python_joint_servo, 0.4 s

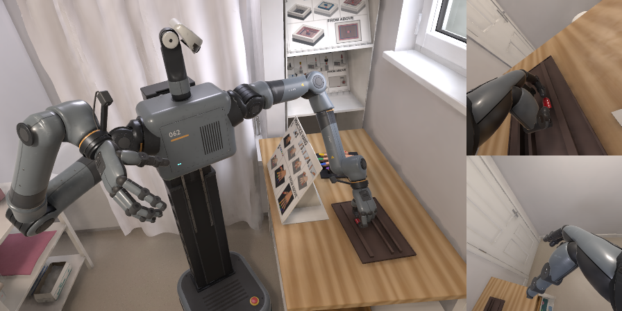R joints 29 70 22 122 -93 91 -89, 449 -187 575, 23 77 -59, 88 -43 -22, 96, tips 17 -13 122, 29 106 123, 6 107 125, -18 107 121. L joints -15 90 -42 98 21 4 53, 392 492 23, -1 0 -100, -97 26 1, 10, tips 17 -27 108, 25 -63 109, 6 -44 67, -13 -42 60. Torso joints 752. Base. Camera 965 -244 953, -76 33 -56, 46 88 -11
right.servo_j([0.508, 1.218, 0.391, 2.129, -1.619, 1.585, -1.555])
right.gripper.move(0.096)
right.move_thumb(0.017, -0.013, 0.122)
right.move_index(0.029, 0.106, 0.123)
right.move_middle(0.006, 0.107, 0.125)
right.move_ring(-0.018, 0.107, 0.121)
left.servo_j([-0.255, 1.569, -0.741, 1.714, 0.370, 0.068, 0.927])
left.gripper.move(0.010)
left.move_thumb(0.017, -0.027, 0.108)
left.move_index(0.025, -0.063, 0.109)
left.move_middle(0.006, -0.044, 0.067)
left.move_ring(-0.013, -0.042, 0.060)
torso.move(0.752)
base.move(0.000, 0.000, 0.000)

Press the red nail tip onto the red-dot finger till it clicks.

right.servo_j([0.505, 1.217, 0.395, 2.130, -1.619, 1.585, -1.557])
left.servo_j([-0.303, 1.679, -0.716, 1.759, 0.379, 0.138, 0.933])
left.gripper.move(0.006)
left.move_thumb(0.019, -0.030, 0.107)
left.move_index(0.025, -0.059, 0.108)
left.move_middle(0.006, -0.044, 0.068)
left.move_ring(-0.013, -0.041, 0.060)
